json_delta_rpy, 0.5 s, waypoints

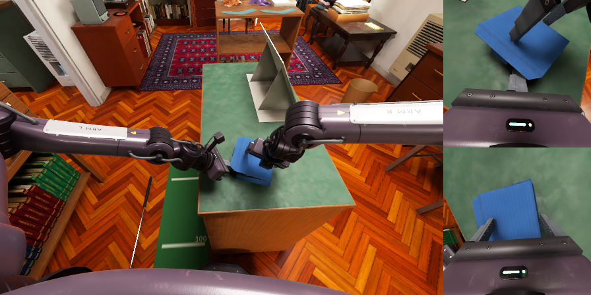R 501 -110 48, 46 10 -88, -27 -93 -24, 100. L 479 -8 17, 34 -62 -70, -88 -48 0, 0. Base. Camera 131 -8 549, 63 6 -78, 9 -100 -1

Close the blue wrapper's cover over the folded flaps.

{"right": {"position": {"x": 0.9, "y": 4.5, "z": -4.3}, "rotation": {"roll": -8.3, "pitch": 2.2, "yaw": -0.1}, "grip": 0.90}, "left": {"position": {"x": 19.4, "y": 32.3, "z": 19.5}, "rotation": {"roll": 0.1, "pitch": 0.1, "yaw": 0.0}, "grip": 0.01}}
